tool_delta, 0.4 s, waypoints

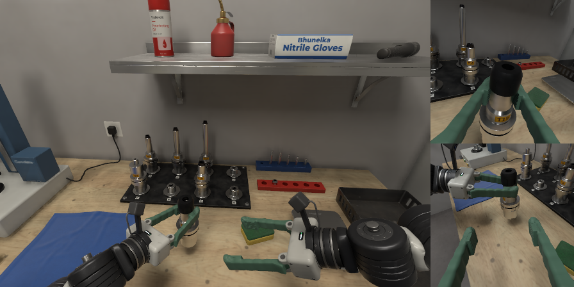R 57 405 302, -78 46 42, 44 -5 89, 90. L -73 426 412, 54 18 82, 83 0 -55, 28. Camera 1489, 0 46 89, 100 0 0

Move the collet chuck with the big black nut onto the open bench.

R444501554493519510500 L470532492496500501472
